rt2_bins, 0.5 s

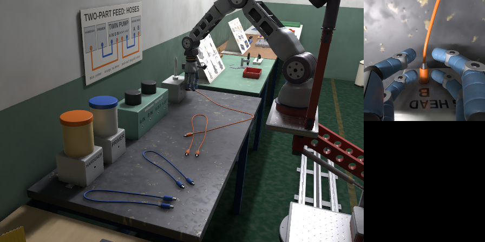R 830 -191 64, -7 1 -100, -1 100 1, 22, tips 18 -19 146, 18 19 147, -18 19 147, -18 -19 147. Base. Camera 280 1584 654, 29 -87 -39, -94 -33 4

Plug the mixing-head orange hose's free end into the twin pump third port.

0 112 145 154 128 118 134 209 128 128 128 128 128 128 128 128 128 128 128 128 128 128 128
